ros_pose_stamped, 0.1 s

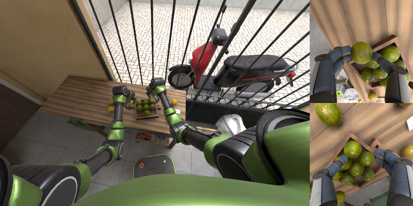R 615 -71 94, -9 -9 -99, -72 -69 13, 65, tips 0 -42 145, 12 40 146, -12 41 146. L 577 122 94, -11 9 -99, 75 -64 -14, 47, tips 0 32 145, 12 -32 146, -12 -31 146. Base. Camera 103 -10 845, 53 -8 -85, -15 -99 0
right_pose: {position: {x: 0.6148, y: -0.0709, z: 0.0943}, orientation: {x: 0.918, y: -0.392, z: -0.023, w: 0.060}}
right_gripper: {position: 0.0652}
right_thumb: {thumb_x: 0.0000, thumb_y: -0.0418, thumb_z: 0.1453}
right_index: {index_x: 0.0115, index_y: 0.0402, index_z: 0.1462}
right_middle: {middle_x: -0.0115, middle_y: 0.0409, middle_z: 0.1463}
left_pose: {position: {x: 0.5770, y: 0.1219, z: 0.0937}, orientation: {x: -0.906, y: -0.417, z: 0.031, w: 0.063}}
left_gripper: {position: 0.0467}
left_thumb: {thumb_x: 0.0000, thumb_y: 0.0323, thumb_z: 0.1451}
left_index: {index_x: 0.0115, index_y: -0.0320, index_z: 0.1465}
left_middle: {middle_x: -0.0115, middle_y: -0.0310, middle_z: 0.1463}
base: {forward: 0.0000, left: 0.0000, turn_left: 0.000}

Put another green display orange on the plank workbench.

right_pose: {position: {x: 0.5821, y: -0.0614, z: 0.0933}, orientation: {x: 0.919, y: -0.388, z: -0.026, w: 0.064}}
right_gripper: {position: 0.0655}
right_thumb: {thumb_x: 0.0000, thumb_y: -0.0423, thumb_z: 0.1453}
right_index: {index_x: 0.0115, index_y: 0.0409, index_z: 0.1462}
right_middle: {middle_x: -0.0115, middle_y: 0.0412, middle_z: 0.1463}
left_pose: {position: {x: 0.5980, y: 0.1457, z: 0.0797}, orientation: {x: -0.906, y: -0.417, z: 0.029, w: 0.063}}
left_gripper: {position: 0.0323}
left_thumb: {thumb_x: 0.0000, thumb_y: 0.0240, thumb_z: 0.1431}
left_index: {index_x: 0.0115, index_y: -0.0240, index_z: 0.1449}
left_middle: {middle_x: -0.0115, middle_y: -0.0250, middle_z: 0.1453}
base: {forward: 0.0000, left: -0.0001, turn_left: 0.000}
